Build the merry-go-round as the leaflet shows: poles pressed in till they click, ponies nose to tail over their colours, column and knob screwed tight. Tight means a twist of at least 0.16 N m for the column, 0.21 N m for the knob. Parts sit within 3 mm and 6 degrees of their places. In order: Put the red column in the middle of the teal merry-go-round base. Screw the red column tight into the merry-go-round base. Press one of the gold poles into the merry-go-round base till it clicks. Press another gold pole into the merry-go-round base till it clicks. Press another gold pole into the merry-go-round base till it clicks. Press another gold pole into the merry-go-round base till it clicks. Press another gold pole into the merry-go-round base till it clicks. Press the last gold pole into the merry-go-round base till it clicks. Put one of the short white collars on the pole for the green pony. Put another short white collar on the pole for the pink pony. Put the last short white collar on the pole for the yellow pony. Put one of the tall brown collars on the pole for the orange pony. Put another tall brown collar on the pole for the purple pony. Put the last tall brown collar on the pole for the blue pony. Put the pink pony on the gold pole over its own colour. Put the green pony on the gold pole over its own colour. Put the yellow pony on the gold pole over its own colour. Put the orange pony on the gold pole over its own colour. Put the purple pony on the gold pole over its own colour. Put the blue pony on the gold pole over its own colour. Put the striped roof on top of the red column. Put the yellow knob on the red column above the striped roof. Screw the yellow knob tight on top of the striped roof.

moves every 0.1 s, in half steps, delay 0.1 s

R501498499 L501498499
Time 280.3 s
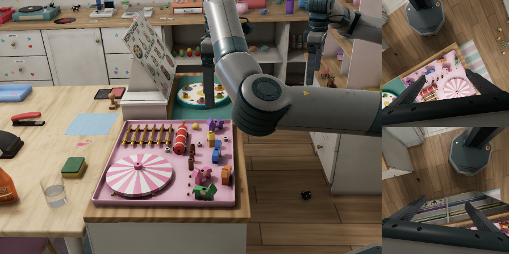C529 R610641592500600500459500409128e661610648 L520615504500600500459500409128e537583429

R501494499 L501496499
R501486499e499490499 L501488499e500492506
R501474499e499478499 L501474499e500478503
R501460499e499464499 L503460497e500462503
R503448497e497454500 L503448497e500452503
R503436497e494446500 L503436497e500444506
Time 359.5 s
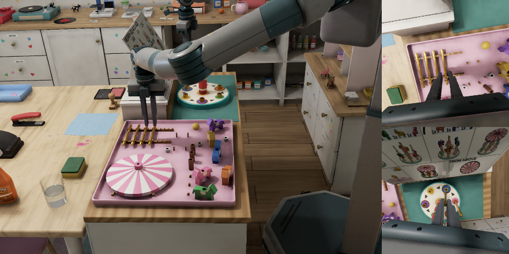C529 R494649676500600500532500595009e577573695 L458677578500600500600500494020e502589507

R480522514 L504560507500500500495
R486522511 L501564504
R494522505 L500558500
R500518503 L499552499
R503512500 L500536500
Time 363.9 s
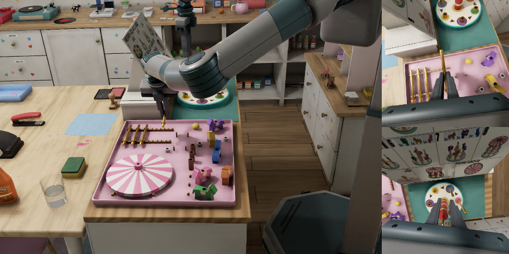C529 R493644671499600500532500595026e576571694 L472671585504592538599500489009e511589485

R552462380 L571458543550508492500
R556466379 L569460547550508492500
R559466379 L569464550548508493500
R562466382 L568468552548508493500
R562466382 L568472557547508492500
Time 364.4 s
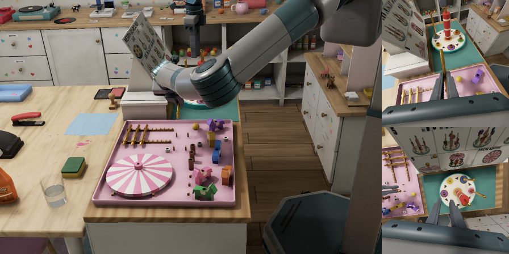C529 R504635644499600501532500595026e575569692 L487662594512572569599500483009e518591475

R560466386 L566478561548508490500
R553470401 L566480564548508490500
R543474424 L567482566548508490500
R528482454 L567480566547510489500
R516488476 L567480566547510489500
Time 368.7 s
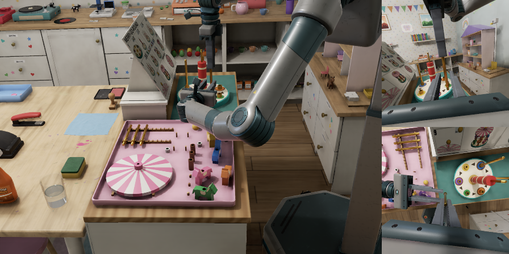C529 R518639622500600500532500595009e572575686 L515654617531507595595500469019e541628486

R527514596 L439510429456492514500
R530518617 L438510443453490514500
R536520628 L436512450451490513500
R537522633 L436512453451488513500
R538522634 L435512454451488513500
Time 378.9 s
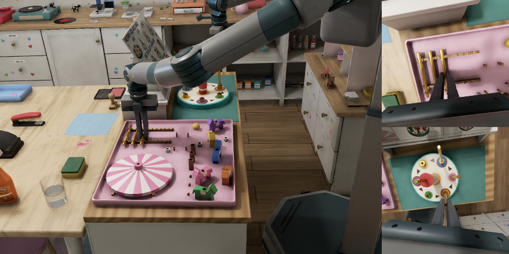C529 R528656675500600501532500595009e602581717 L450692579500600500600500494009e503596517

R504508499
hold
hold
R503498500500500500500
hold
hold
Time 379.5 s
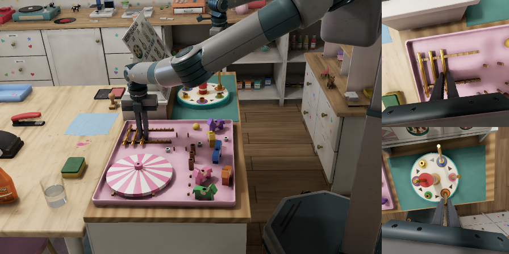C529 R528657675500600501532499595009e602581717 L450692579500600500600500494009e503596518

hold
hold
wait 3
R503498500500500500517 L504474502
L507448502503500500500
L521424508511502500500
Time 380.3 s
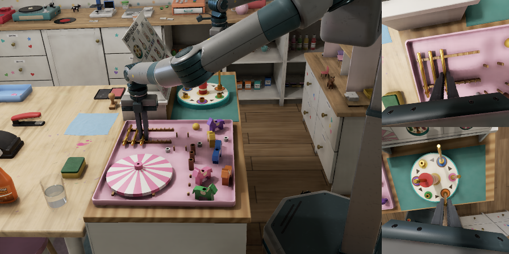C529 R528657675500600501532499595011e602581717 L450692579500600500600500494009e503596517

R503494500 L538416511523502498500
R501478501 L558424515533504497500
R500456497 L573438516543504496500
R498430477 L581446522547506494500
R493416449499500499500 L585448527550506494500e536490401
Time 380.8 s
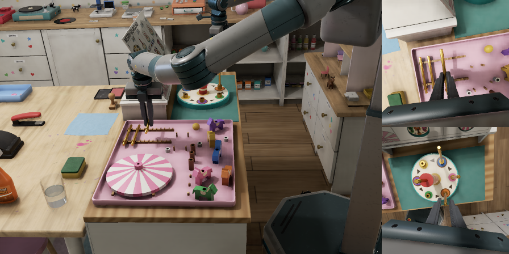C529 R528654675500600501532499595026e602580717 L458677581500599515600501492009e504591502

R487420416 L585448530550506494500
R482436393 L584450528551506493500
R477448373500500500500 L581454531551506493500
R473454366 L578456534551508493500
R473456363 L578460539550508492500
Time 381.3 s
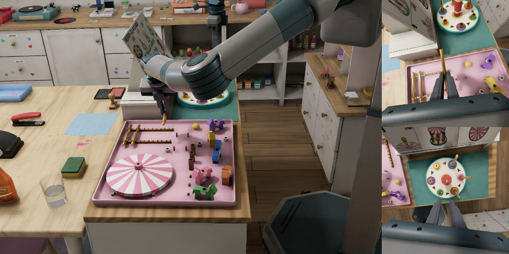C529 R525640659500600500532499595026e592574711 L474668586505588547599501488009e512589482

R473458366 L578462545550508492500
R476458366 L576468552550508492500
R477460368 L573470557550508492500
R482466385 L569474562550508492500
R487472410 L567476563548508490500
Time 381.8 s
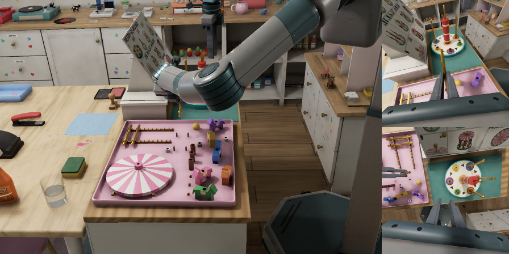C529 R520633634500600501532499595026e576571694 L488662594512569571599500483009e520593474

R493482446 L567480566547510492500
L570482569548510490500
L569482567547510489500
L567482566547508489500
L566480564547508489500
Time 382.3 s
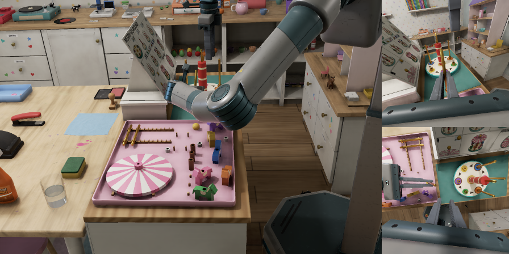C529 R517629620500600501532499595026e571569685 L501658607522541588597500476009e528609477

L567480563546508487500
L563480559543508487500
L558482553539508488500
L541488535527506491500
hold
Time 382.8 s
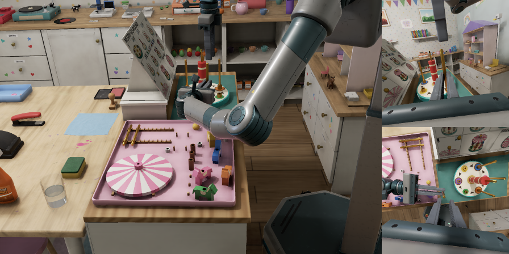C529 R517629620500600500532500595026e570569685 L515654621530507595595500470009e541628488

hold
hold
hold
hold
hold
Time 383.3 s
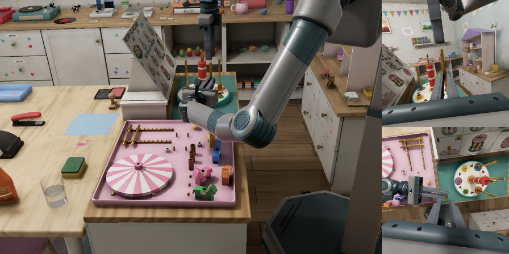C529 R517629620500600500532500595026e570569685 L518653623532500595595500468009e543632491

hold
L504498502
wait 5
R506516503
R508536506
R508552506
R507552504
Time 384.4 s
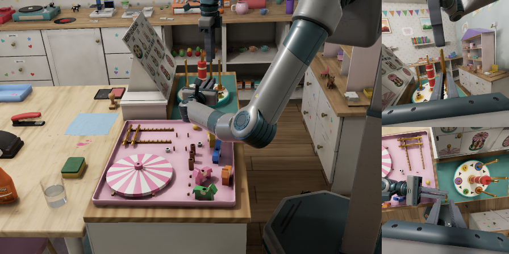C529 R517632620500600501532499595026e571570685 L518653623532500595595500468009e543632491

R506538503
hold
R503506500
hold
hold
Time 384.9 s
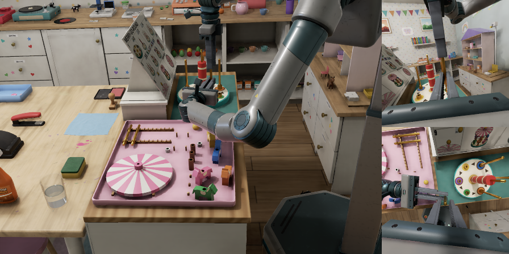C529 R518638621500600501532499595026e572575686 L518653623532500595595500468009e543632491

R503498500500500500474
hold
hold
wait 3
L503498500501500501533
hold
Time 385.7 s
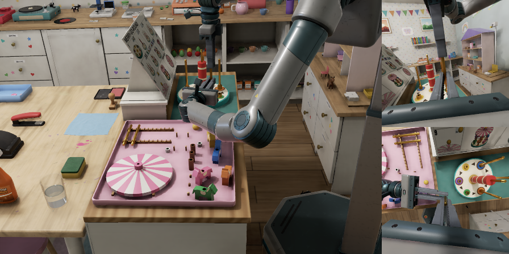C529 R518638621500600501532499595009e572575686 L518653623532500595595500468009e544632491

hold
hold
L496500487496500501500
L486502461490500504500e481468468
R495500510 L469504435479498506478
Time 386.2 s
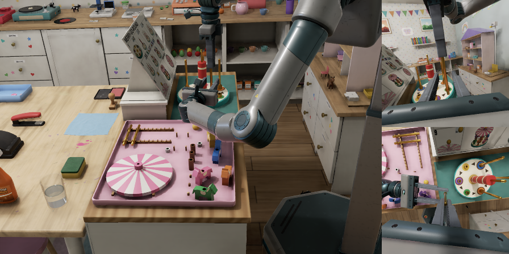C529 R518638621500600501532499595009e572575686 L518654623532500595595500468042e544632491

R482506528 L456508418469496510500
R464514553 L446510416460492513500
R447520578499500501500 L436510426456490514500
R435522594 L434510439453490514500
R428524601 L434510447451490513500
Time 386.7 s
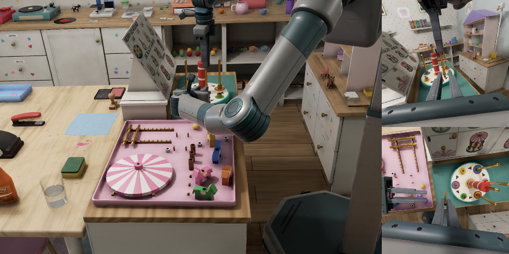C529 R511641629501600500532500595009e573575687 L508656607527525593596500472020e536617477

R426524602 L434510453451488513500
R426524602 L433512455451488513500
R435522594 L433512455451488513500
R444518580 L432514454450488511500
R460512557 L429514454450490511500
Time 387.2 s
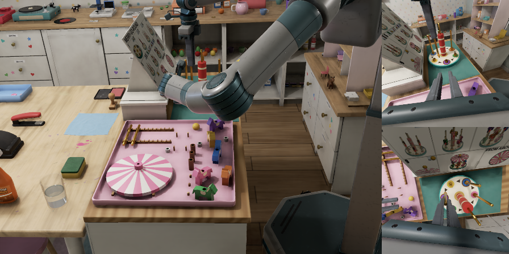C529 R498646647501600499532500595009e573574687 L495659599518554582598500479020e524598472

R478506532 L426516457449490510500
L421520459449490510500
L416522461450490508500
L411526463450490508500
L403530467449492507500
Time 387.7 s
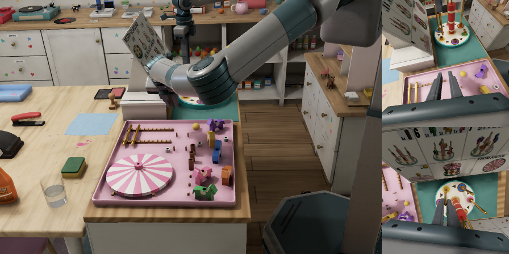C529 R492648654500600500532500595009e572574686 L480663590509580560599500485020e515590478

L399534471449492507500
L396534474447492505500
L397534476446494507500e447496624
L397534478446494507500e449494636
L404532480450494506500
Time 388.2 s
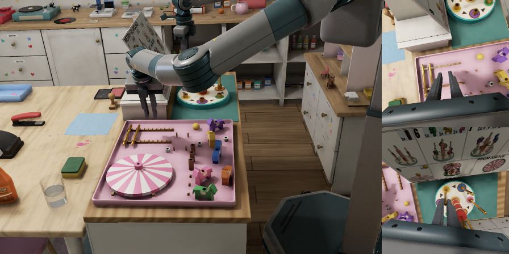C529 R492648654500600500532500595009e572574686 L457671583503597525600500491020e506589496

L416530480456496506500
L440522485466496505500
L466512490
hold
hold
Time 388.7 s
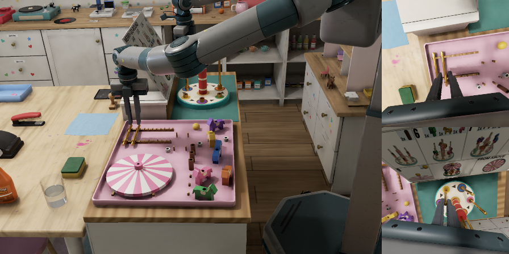C529 R492648655500600500532500595009e572574686 L443676580500600502600500494020e499589518

hold
hold
hold
hold
hold
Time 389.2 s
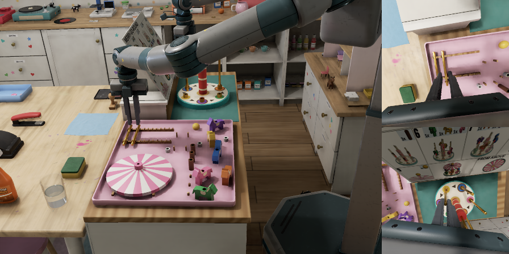C529 R492648655500600500532500595009e572574686 L442677580499600500600501494020e499589519

hold
hold
hold
hold
hold
L504496499
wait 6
R496508507 L500520497500502500503
R488518511 L500542494
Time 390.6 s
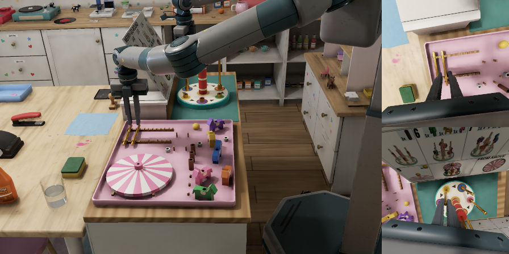C529 R492648654500600500532500595009e572574686 L442676580500600500600501494020e499589519

R487526509 L500560494499502499496
R491524508 L499564496
R497522506 L499562496
R500518503 L500554497
R503512500 L501536499500500503500
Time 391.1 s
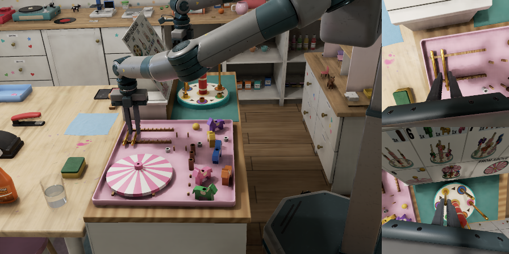C529 R490652656500600500532500595009e571576683 L441688579501600500600499493018e501594523

hold
hold
hold
hold
R503504500 L503496500500500500482
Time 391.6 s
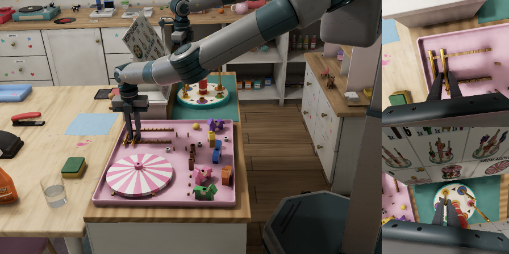C529 R489654656500600500532500595009e571576682 L441693579500600500600500493018e502596525

R501510501
R503516503
R503518503
hold
R504508502
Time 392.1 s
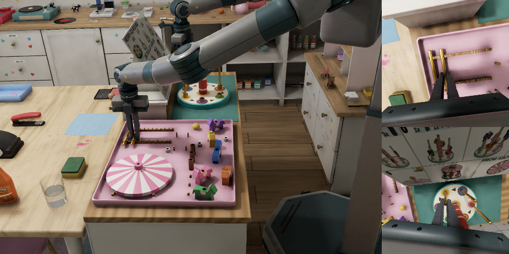C529 R489656656500600500532500595009e571578681 L441693579500600500600500493009e502596525

hold
hold
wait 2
R503498500
hold
hold
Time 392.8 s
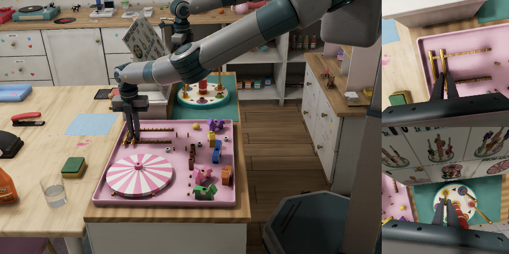C529 R489657656500600500532500595009e571578681 L441693579500600500600500493009e502596526

hold
hold
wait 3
R503498500500500500517 L503472500
L506444500501500501500
L522422506510502499500
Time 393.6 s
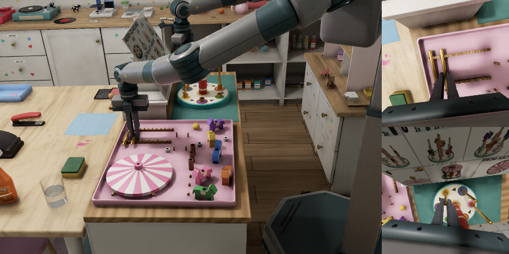C529 R489657656500600500532500595024e571578681 L441691579500600500600500493009e502596525

R506492500 L546414511520502498500
R506474500 L573422516533504497500
R506452497 L591434518543506496500
R515428481 L605444522547506494500e535494377
R532414459 L612450523548506493500
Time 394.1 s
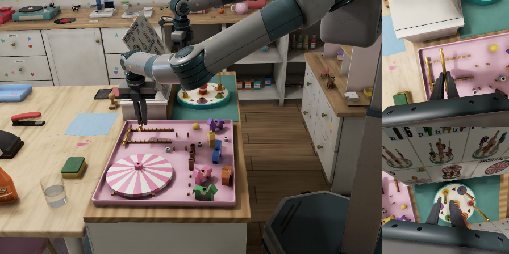C529 R489654656500600500532500595026e571576682 L450677581500599515600501491009e503592506

R553418431 L614452525550506492500
R569430413 L612452526550506492500
R581444402 L608454527551506493500
R585450395 L602458533551506493500
R587450394 L594462538550508492500
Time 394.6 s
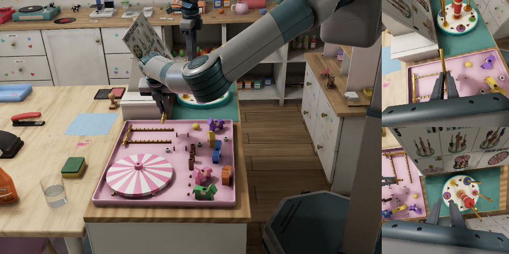C529 R500638641499600500532500595026e572571688 L474667586506587549599501487009e512591484

R585450395 L583462545551508490500
R575456410 L578466553551508490500
R562464428 L575470559550508492500
R542476455 L573474563548508490500
L572476564548510490500
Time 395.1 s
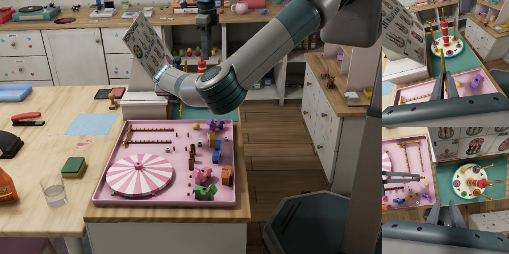C529 R515629622499600500532500595026e571568687 L490661596514565575598500481009e520594474

R512494492 L569478564548510490500
L567482566548508490500
L567482566547508489500
L567482563549508487500
L567480563549510487500
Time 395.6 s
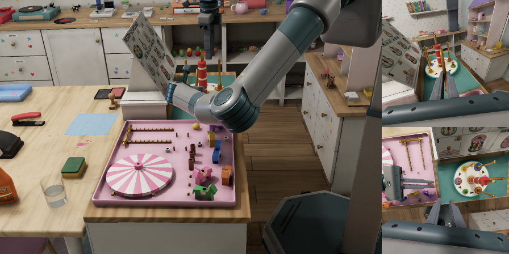C529 R517628620500600500532500595026e571568686 L504657610524535590597500475009e529610477

L567482563549510487500
L562482560543508487500e556590568
L555486553539506488500e547574565
L537488537526504492500e531548548
L522494520
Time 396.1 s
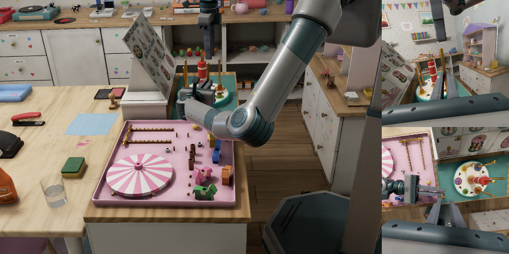C529 R517628620500600500532500595026e571568686 L516654621531504595595500469009e541629488

hold
hold
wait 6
L504500502
hold
hold
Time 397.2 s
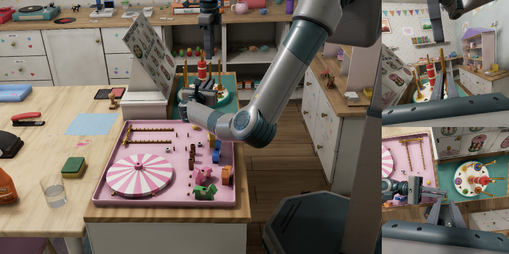C529 R517628620500600500532500595026e571568686 L518654623532500595595500468009e543632491

L503498500
hold
L501496499
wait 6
R501518499
R503538497
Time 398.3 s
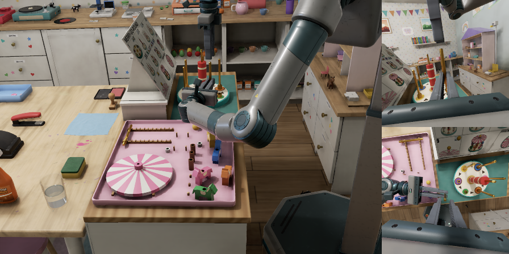C529 R517628620500600500532500595026e571568686 L518654623532500595595500468009e543632491

R503554497
R501556499
R503540500
R503522500
hold
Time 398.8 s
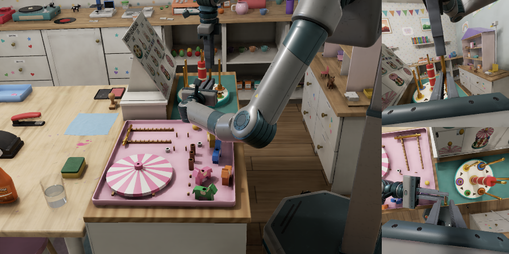C529 R516638620500600500532500595026e571573685 L517654623532500595595500468009e543632491

hold
hold
R503498500500500500474
hold
hold
hold
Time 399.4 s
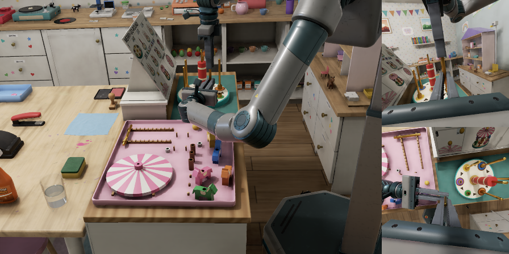C529 R516639620500600500532500595009e571574685 L518654623532500595595500468009e543632491

hold
hold
L503498500500500500533
hold
hold
hold
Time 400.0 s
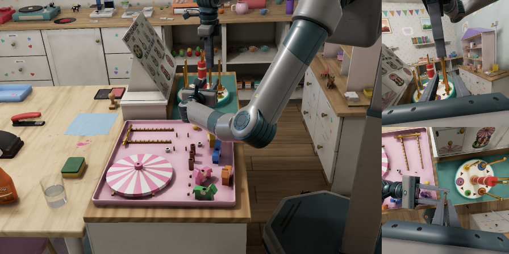C529 R516639620500600500532500595009e571574685 L518654623532500595595500468042e543632491

L498498486496500501500
L488500461491500503500
R508500514 L474502434481498506478
R516506537 L457508417469496510500
R530516567 L445510418460494513500
R545524598 L437510430454492516500
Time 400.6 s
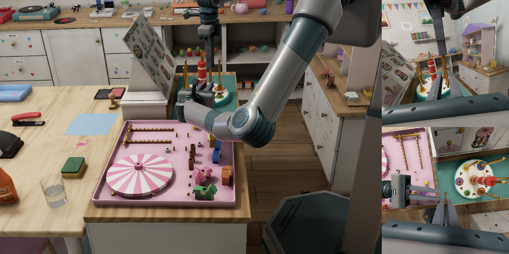C529 R517639622500600500532500595009e572574686 L514655614531510595595500469020e541626483

R556532618 L437510444453490514500
R560538628 L435508451450490514500
R557538619500500500500 L435508451451488513500
R544532602 L435506448451488513500
R529520574 L434508450451488513500
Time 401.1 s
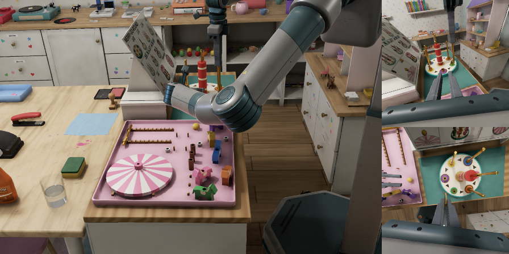C529 R527646644500600500532500595009e587577705 L501657602522543588597500475020e529606473

L428512452450488511500
R508504520 L422516455452488510500
L417520455450490508500
L411522458449490510500
R504498502 L404524462447490508500
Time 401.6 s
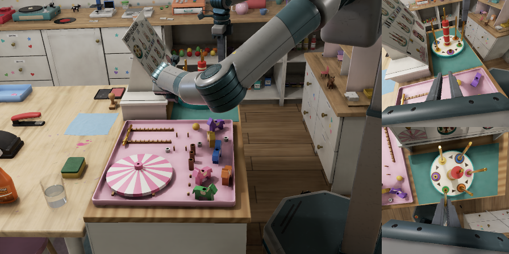C529 R530648653500600500532500595009e593578710 L487660593513568572598500482020e519592474

L394528466447490508500e444488580
L382532471447492508500
L376538473447494508500
L371540476449494507500
L372540478447494505500
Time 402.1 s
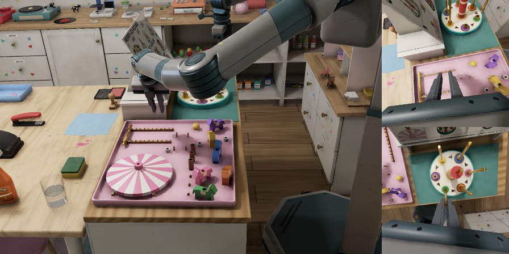C529 R530649653500600500532500595009e593578711 L463667586505591541599500489020e509590490

L375536478447494505500
L386528478450494506500
L404524480456496506500
L433516484467496506500
L464508490
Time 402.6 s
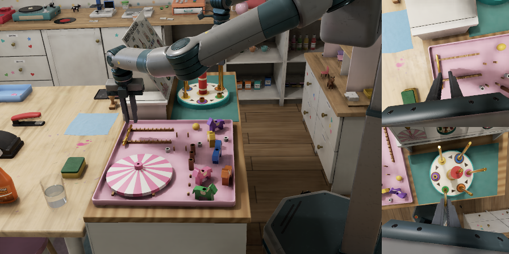C529 R530649653500600500532500595009e593578711 L440675582502599511600499493020e499589519

L486502497491500503500
hold
hold
hold
hold
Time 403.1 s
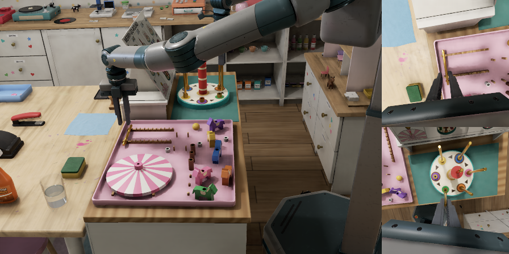C529 R530648653500600500532500595009e593578711 L433676580500600500600500494020e498588528

hold
hold
hold
L506496500
hold
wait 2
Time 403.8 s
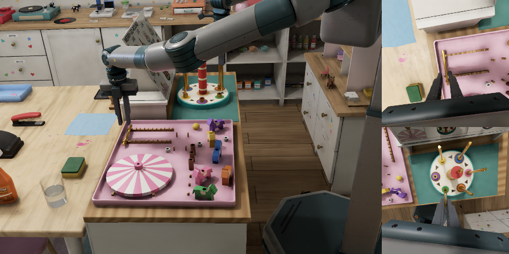C529 R530649653500600500532500595009e593578711 L433676580500600500600500493020e498589528

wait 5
R492508500 L504520499499500501503
R483516499 L506542497
R483522499 L506558497499500501496
R489520500 L504562502
R494518500 L506560500500500500500
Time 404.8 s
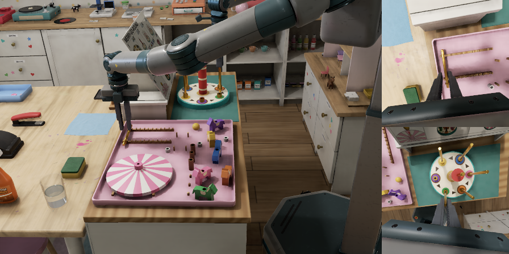C529 R528651653500600500532500595009e592579709 L433682580500600500600500493018e499591530

R500516500 L506556500
R503510500 L506538500
hold
hold
L503500500
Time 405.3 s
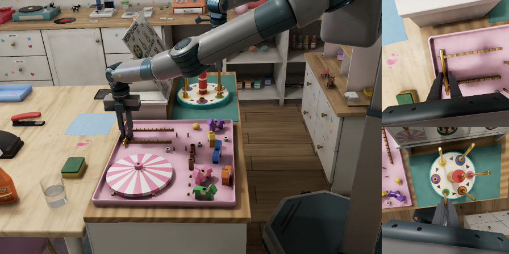C529 R527653653500600500532500595009e591580708 L434692580500600500600500493018e501596536

hold
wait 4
R504500502
R507492502
R506490503
R505490506
